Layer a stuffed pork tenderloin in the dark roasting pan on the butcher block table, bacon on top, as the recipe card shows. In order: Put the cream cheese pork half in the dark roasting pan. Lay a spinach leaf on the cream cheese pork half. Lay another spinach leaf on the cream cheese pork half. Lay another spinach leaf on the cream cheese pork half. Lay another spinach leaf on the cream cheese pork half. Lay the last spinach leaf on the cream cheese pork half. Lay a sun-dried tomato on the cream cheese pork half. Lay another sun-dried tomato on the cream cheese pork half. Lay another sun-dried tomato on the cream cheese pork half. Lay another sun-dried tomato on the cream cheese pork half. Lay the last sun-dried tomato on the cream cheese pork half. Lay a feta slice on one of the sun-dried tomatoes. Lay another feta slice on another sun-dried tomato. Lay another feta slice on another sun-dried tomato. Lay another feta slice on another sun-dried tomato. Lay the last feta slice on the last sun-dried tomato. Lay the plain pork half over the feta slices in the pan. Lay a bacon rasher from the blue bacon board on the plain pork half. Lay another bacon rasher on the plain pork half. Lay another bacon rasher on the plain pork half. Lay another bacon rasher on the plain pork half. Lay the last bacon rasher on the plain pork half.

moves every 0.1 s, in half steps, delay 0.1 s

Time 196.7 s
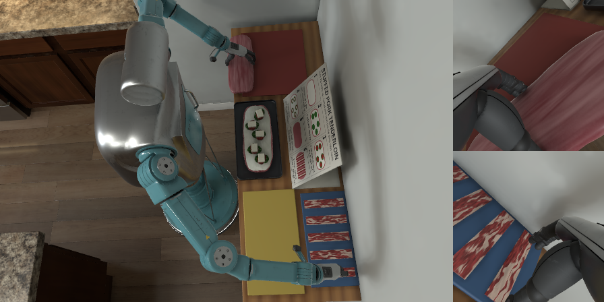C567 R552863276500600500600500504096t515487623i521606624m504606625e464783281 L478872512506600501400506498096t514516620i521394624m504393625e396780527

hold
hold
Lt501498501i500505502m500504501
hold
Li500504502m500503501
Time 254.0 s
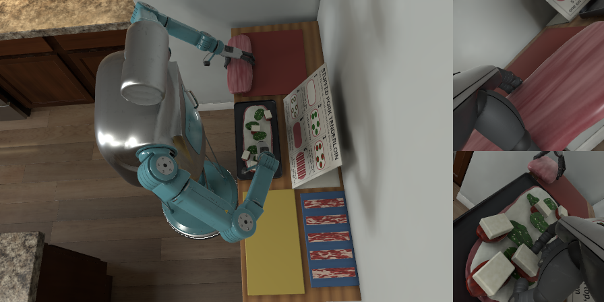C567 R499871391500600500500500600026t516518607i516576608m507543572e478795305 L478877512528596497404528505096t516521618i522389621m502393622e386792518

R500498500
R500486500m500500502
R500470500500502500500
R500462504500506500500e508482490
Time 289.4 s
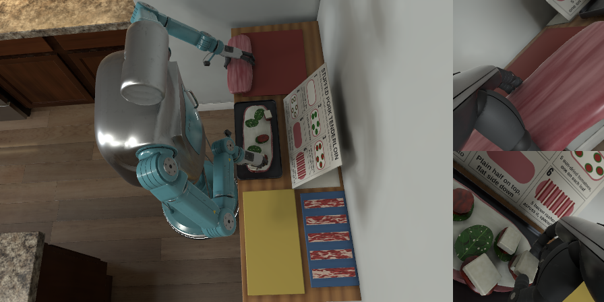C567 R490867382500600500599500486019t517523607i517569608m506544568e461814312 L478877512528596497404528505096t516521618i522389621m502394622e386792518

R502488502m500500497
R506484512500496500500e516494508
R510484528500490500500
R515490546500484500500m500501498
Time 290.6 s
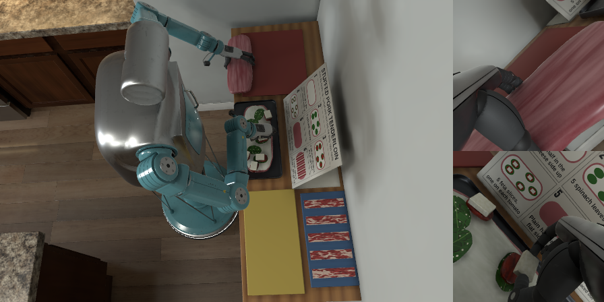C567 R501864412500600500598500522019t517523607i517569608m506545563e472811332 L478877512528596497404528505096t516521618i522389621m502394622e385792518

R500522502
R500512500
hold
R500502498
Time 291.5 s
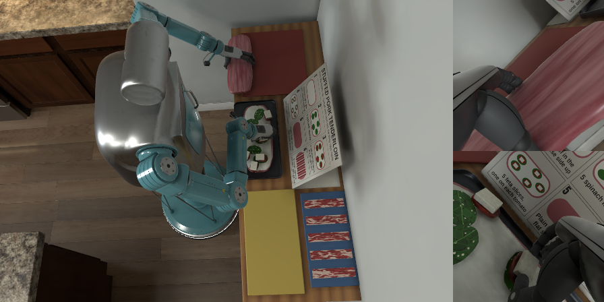C567 R501869412500600500598500522019t517523607i517569608m506545563e471812333 L478877512528596497404528505096t516521618i522389621m502394622e386792518

Rt500498500i500502500
Rt500497500i500502499
Rt500496500i500503499
Rt499496500i499504500m500500501
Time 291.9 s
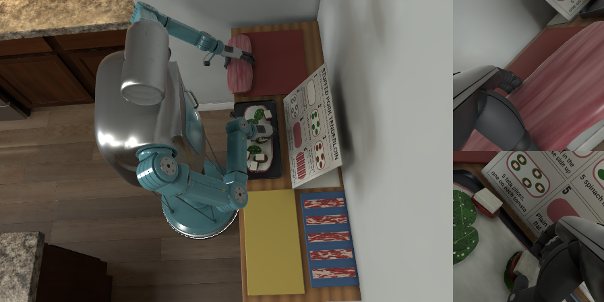C567 R501869412500600500598500522023t517520607i517572608m506545563e471812333 L478877512528596497404528505096t516521618i522389621m502394622e386792518

Rt499498500m500499505
Ri500502500m500500506
Rt500501500m500500506
Rm500500506
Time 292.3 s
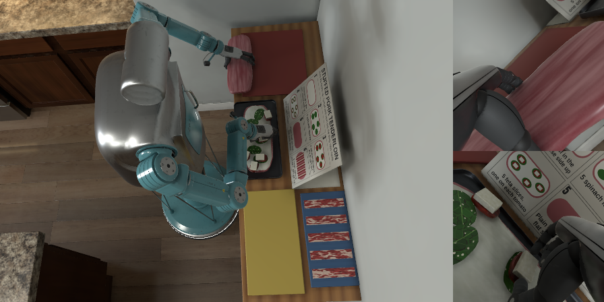C567 R501869412500600500598500522028t516517607i516576608m506544568e471812333 L478877512528596497404528505096t516521618i522389621m502394622e386792518

Rm500499505
R500492500
R500480500
R496474490500502500500
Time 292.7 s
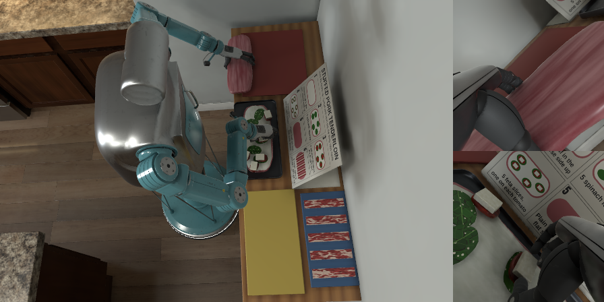C567 R501867412500600500598500522027t516518607i517576608m506543574e471812333 L478877512528596497404528505096t516521618i522389621m502394622e386792518

R490480472500510500500
R483488450500520500500e492502468
R475496434500526500500
R473500426498530500500
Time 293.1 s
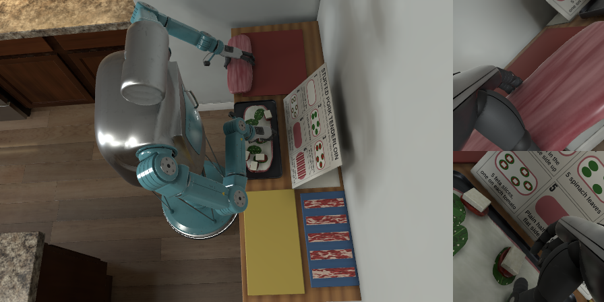C567 R499864405500600501599500512027t516518607i517576608m506543574e470813326 L478877512528596497404528505096t516521618i522389621m502394622e386792518

R473502424498532500500
R475502428500530500500
R477502436500526500500e479504462
R481502446498522500500
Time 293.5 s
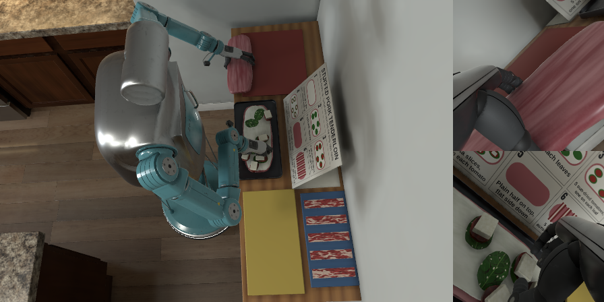C567 R494864391500600501600500493027t516518607i517576608m506543574e464815319 L478877512528596497404528505096t516521618i522389621m502394622e386792518

R485502458498518500500
R490500474498512500500
R494500488
hold
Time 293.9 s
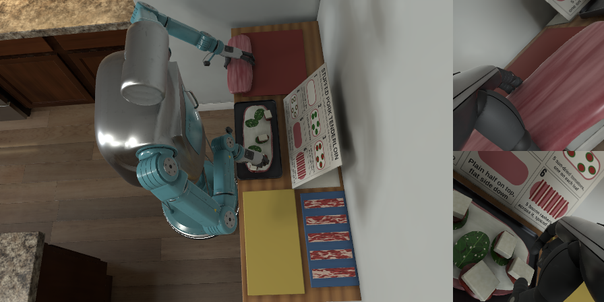C567 R490864382500600500598500479027t516518607i517576608m506543574e461815313 L478877512528596497404528505096t516521618i522389621m502394622e385792518

hold
hold
Re488506500
Re464522503
Re442534507
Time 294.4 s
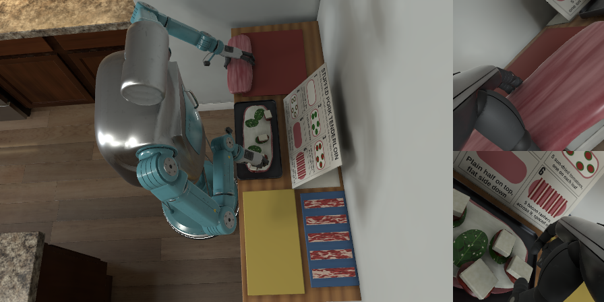C567 R490864382500600500598500479027t516518607i517576608m506543574e458817314 L478877512528596497404528505096t516521618i522389621m502394622e386792518

Re434536511
R500500500e432532515
Re430530521
Re430528525
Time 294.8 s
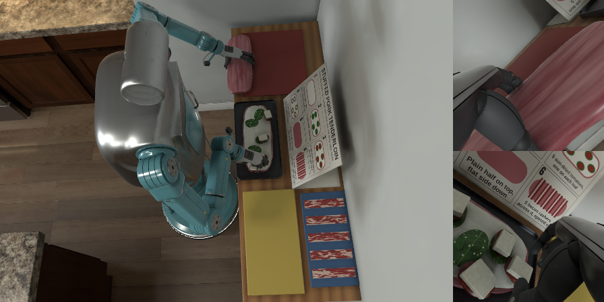C567 R490864382500600500598500479027t516518607i517576608m506543574e444824317 L478877512528596497404528505096t516521618i522389621m502394622e386792518

Re432524527
Re454516519
hold
hold
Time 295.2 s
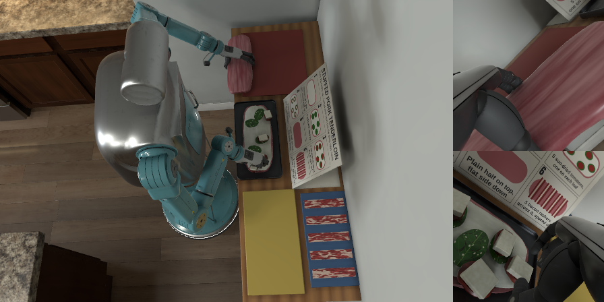C567 R490864382500600500598500479027t516518607i517576608m506543574e434827321 L478877512528596497404528505096t516521618i522389621m502394622e385792518

hold
R502514496502498500500
R504528494502496500500
R502530494
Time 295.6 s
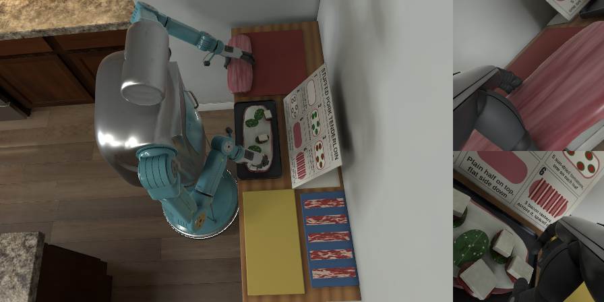C567 R490866381500600500598500480027t516518607i517576608m506543574e434827320 L478877512528596497404528505096t516521618i522389621m502394622e385792518

R500526498
R498520500
R498514500
hold
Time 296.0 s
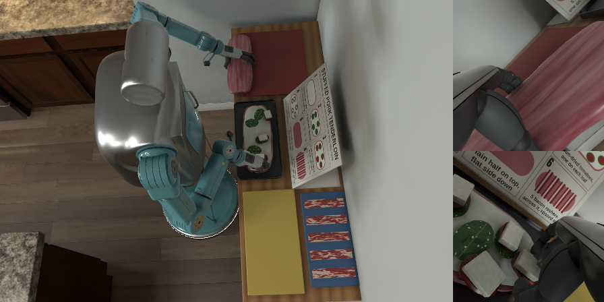C567 R491871381500600500598500481027t516518607i517576608m506543574e433827320 L478877512528596497404528505096t516521618i522389621m502394622e385792518

hold
R500504500m500500501
R500506500
hold
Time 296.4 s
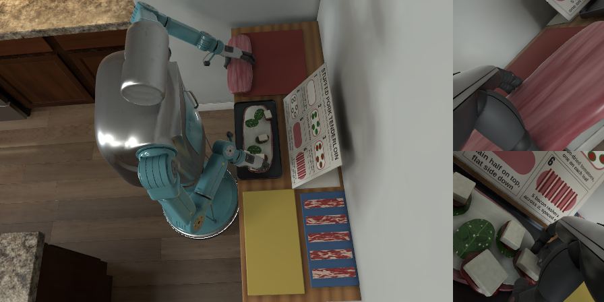C567 R491871381500600500598500481026t516518607i517576608m506543573e433827320 L478877512528596497404528505096t516521618i522389621m502394622e386792518

Rm500501502
hold
hold
hold
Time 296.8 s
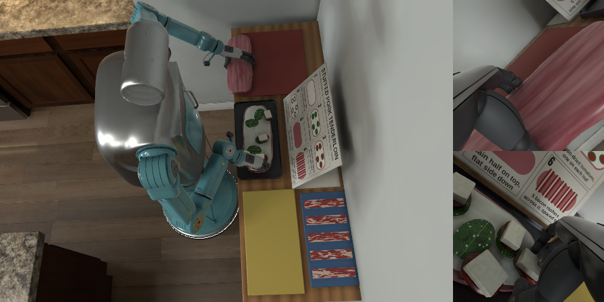C567 R491871381500600500598500481027t516518607i517576608m507544573e433827320 L478877512528596497404528505096t516521618i522389621m502394622e386792518

Rt500505500i500495500
Rm500500501
Rt500504499i500495500
Ri501495500
Ri501495500
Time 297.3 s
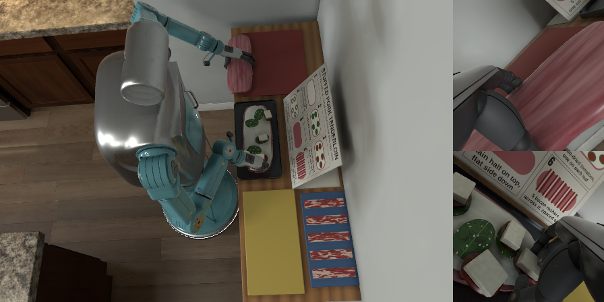C567 R491871381500600500598500481019t516523607i517570608m507544573e433827320 L478877512528596497404528505096t516521618i522389621m502394622e385792518

Ri500499500
Ri500499499
Rt500502499i500497498m500500499
Rm500500497
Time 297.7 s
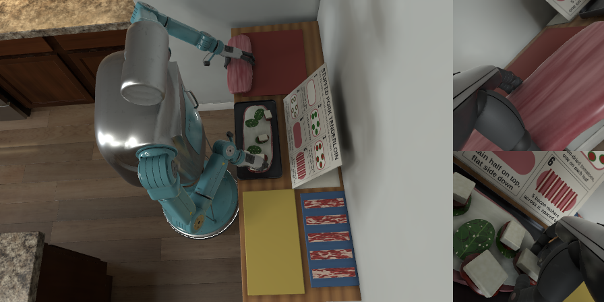C567 R491871381500600500598500481018t516523606i517569608m507543573e433827320 L478877512528596497404528505096t516521618i522389621m502394622e385792518

Rt501503499i501496499m500500497
R498500498t501504499i501495499m500500497
R498494498m500500497
R498486498t500505499i501494499m500500497
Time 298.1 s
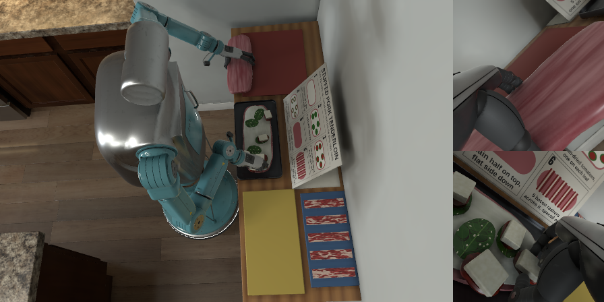C567 R491871381500600500598500481018t517524606i517568607m507544569e433827319 L478877512528596497404528505096t516521618i522389621m502394622e385792518

R500478500t500506498i501493498m500500497
R500472500
R500470500m500500497
R500478500
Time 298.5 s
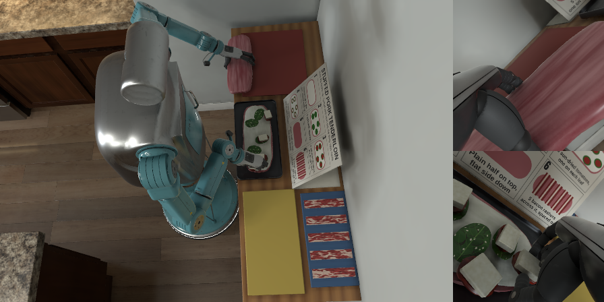C567 R490867381500600501598500481017t517524607i518568608m507544565e433827320 L478877512528596497404528505096t516521618i522389621m502394622e385792518

hold
Rm500501499
hold
hold
R500498510500488500500
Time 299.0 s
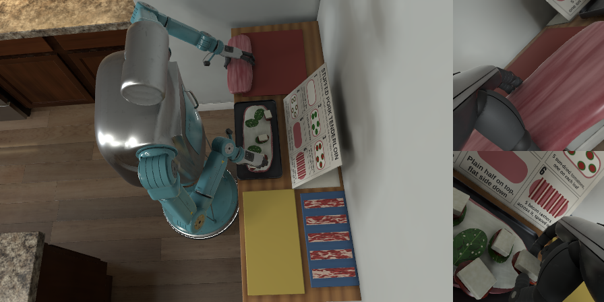C567 R490865381500600501598500481017t517524607i518568608m507545563e433827320 L478877512528596497404528505096t516521618i522389621m502394622e386792518

R500496524500474500500
R502496530500466500500
R501496534500464500500e526492490
R499498536500464500500e528492492
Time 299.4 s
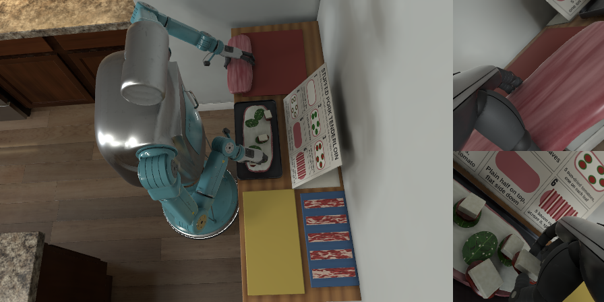C567 R491864386500600500600500500017t517524607i517568608m507545563e437826319 L478877512528596497404528505096t516521618i522389621m502394622e386792518

R499500536500462500500e526492492
R497500534500462500500e526492494
R497500534500462500500
R499500536502462500500
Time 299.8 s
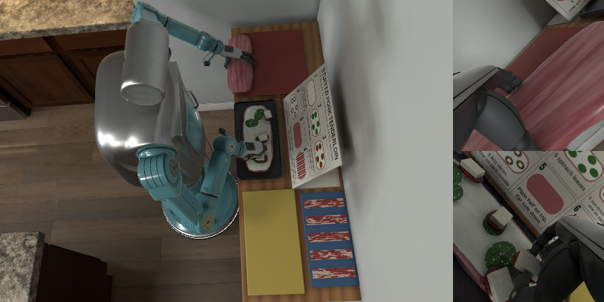C567 R490864394500600499596500527017t517524607i517568608m507545563e443825318 L478877512528596497404528505096t516521618i522389621m502394622e386792518

R501500536502464500500
R499500534502464500500
R497500534500462500500
R499500534500462500500
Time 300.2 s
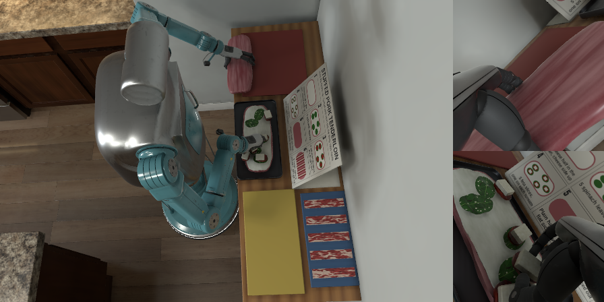C567 R490864401500600500585500552017t517524607i517568608m507545563e449823318 L478877512528596497404528505096t516521618i522389621m502394622e386792518

R499500536502462500500
R499500536502462500500
R499500536500462500500
R499500534500464502500
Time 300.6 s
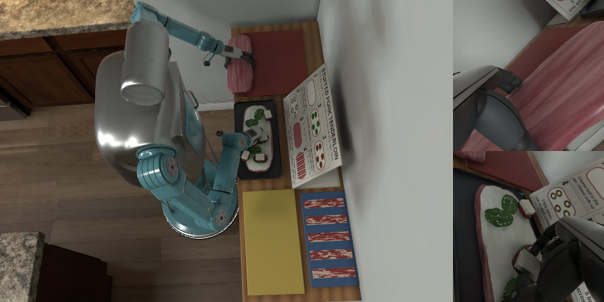C567 R490864409501600500567500574017t517524607i517568608m507545563e457820321 L478877512528596497404528505096t516521618i522389621m502394622e386792518

R499500534500464502500
R499500534500462500500e542478517
R499500536502462500500e542476519
R499500534502464500500
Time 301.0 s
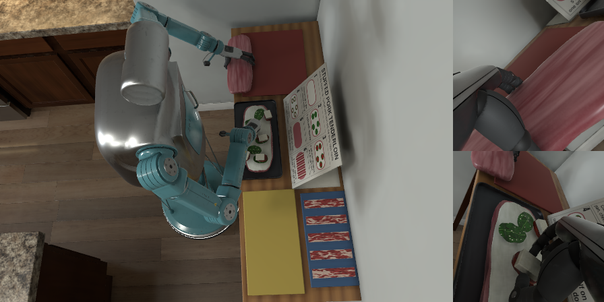C567 R490864416501600500544500590017t517524607i517568608m507545563e465816324 L478877512528596497404528505096t516521618i522389621m502394622e386792518

R499500534500464500500
R497500536500462500500
R499500536500462502500
R499500536500462502500
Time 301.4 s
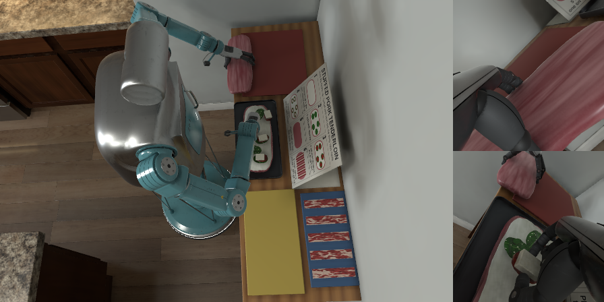C567 R490865424501600500518500598017t517524607i517568608m507545563e472811331 L478877512528596497404528505096t516521618i522389621m502394622e386792518

R501500534500464500500
R502504532502468500500
R502510526502472500500
R500518516500484500500
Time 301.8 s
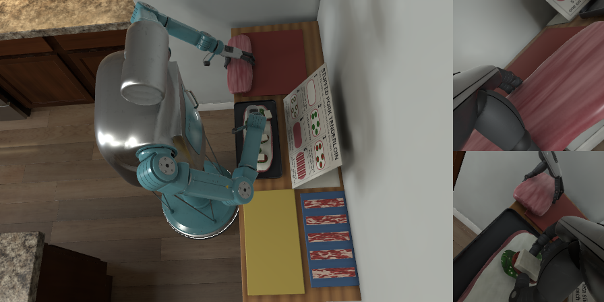C567 R490865431500600500493500600017t517524607i517568608m507545563e477807340 L478877512528596497404528505096t516521618i522389621m502394622e386792518

R498522506500494500500
R498516500
hold
hold
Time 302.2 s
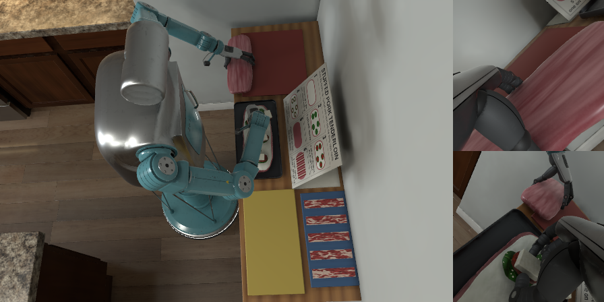C567 R490869433500600500488500599017t517524607i517568608m507545563e476808342 L478877512528596497404528505096t516521618i522389621m502394622e386792518

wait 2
R500504498
R498508498
R498508498
R498504500
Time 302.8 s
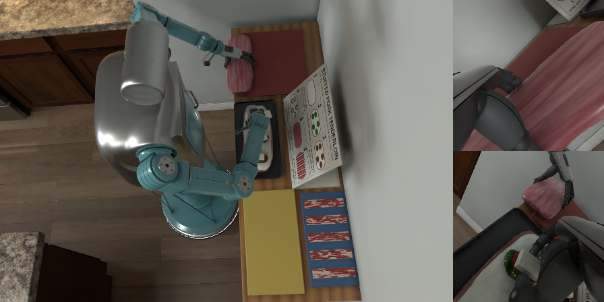C567 R490870432500600500488500599017t517524607i517568608m507545563e476808342 L478877512528596497404528505096t516521618i522389621m502394622e386792518

R500504500
hold
hold
hold
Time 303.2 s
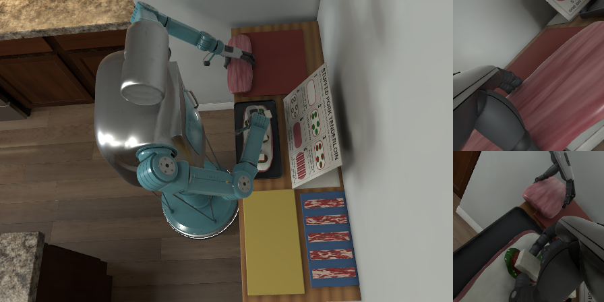C567 R490871433500600500488500599017t517524607i517568608m507545563e476808342 L478877512528596497404528505096t516521618i522389621m502394622e386792518

Rt500503499i500497499
Rt500499500i500499500
Ri500501500
Rt500498500i500502500
Rt500497500i500503500
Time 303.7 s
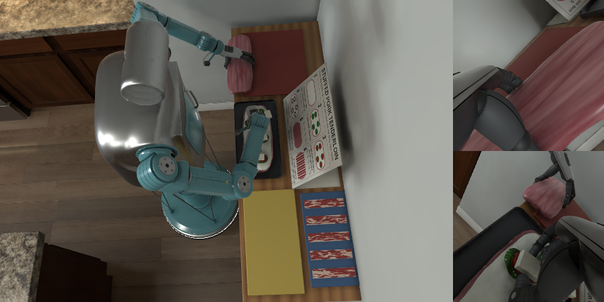C567 R490871433500600500488500599019t517523607i517569608m507545563e476808342 L478877512528596497404528505096t516521618i522389621m502394622e386792518

Rt500497500i500503500
Rt499496500i499506500m500499504
Rm500500506
Rt500498500m500500506
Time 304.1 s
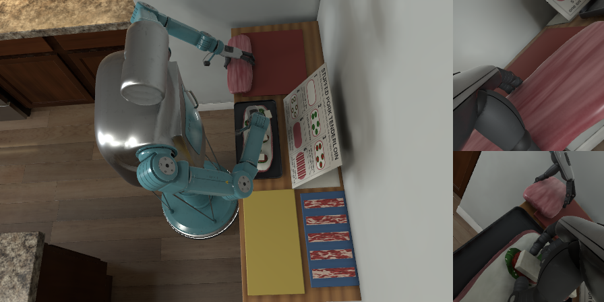C567 R490871432500600500488500599025t516519607i517574608m507544565e476808342 L478877512528596497404528505096t516521618i522389621m502394622e386792518

Rm500500506
Rm500499505
hold
R500492498m500500502
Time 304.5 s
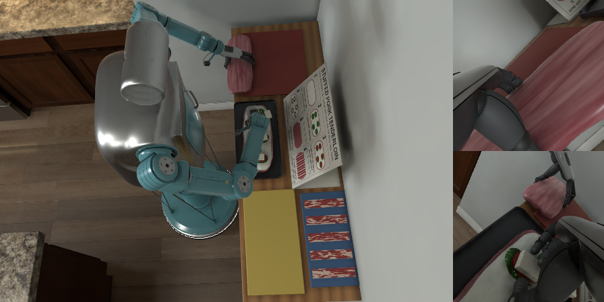C567 R490871432500600500488500599027t516518607i516576608m507543573e476808342 L478877512528596497404528505096t516521618i522389621m502394622e386792518

R500478498
R500468496500504500500
R498466490500512500500
R496474480500520500500
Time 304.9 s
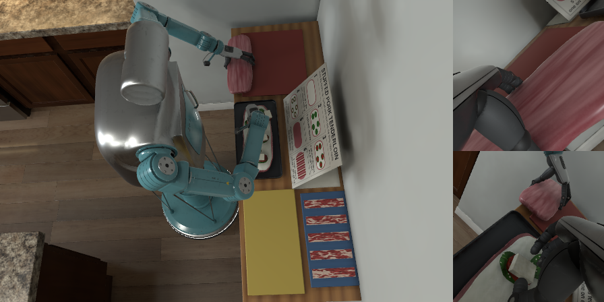C567 R490865432500600500492500600027t516518607i516576608m507544574e477807339 L478877512528596497404528505096t516521618i522389621m502394622e386792518

R494488474500530500500
R494498470500536500500
R494500470500538500500
R494500472500538500500
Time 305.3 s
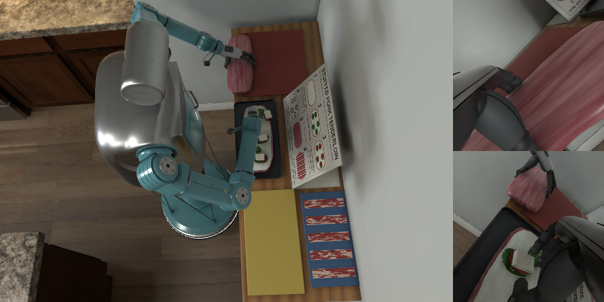C567 R489863426500600500516500599027t516518607i516576608m507544574e472811331 L478877512528596497404528505096t516521618i522389621m502394622e386792518

R494500472500538500500
R492502470500538500500e470520476
R492502470500538500500
R494500470500536500500
